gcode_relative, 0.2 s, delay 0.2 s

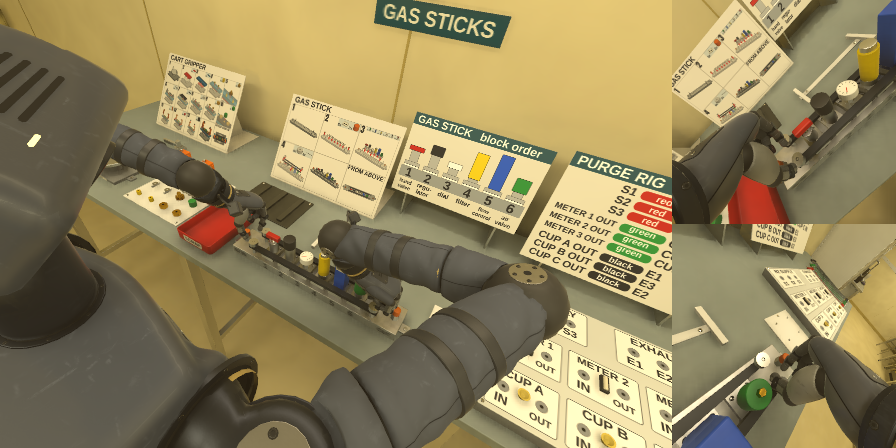R 472 -178 909, 1 -1 -100, 36 -93 1, 0, tips 27 42 120, 15 69 126, 7 44 74, -10 40 66, -21 39 59. L 465 182 943, 0 0 -100, -98 21 0, 16, tips 15 -25 125, 15 -69 126, 6 -44 74, -10 -40 66, -21 -39 60. Base. Camera 32 -277 1520, 67 34 -66, 52 -85 8

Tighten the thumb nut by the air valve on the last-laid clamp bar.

T1 G91 G1 X0.1 Y0.7 Z0.1 A0.0 B0.0 C13.4 S35.9
T1 M100 (thumb) 0.6 5.4 1.0
M100 (base) -0.3 0.0 0.0
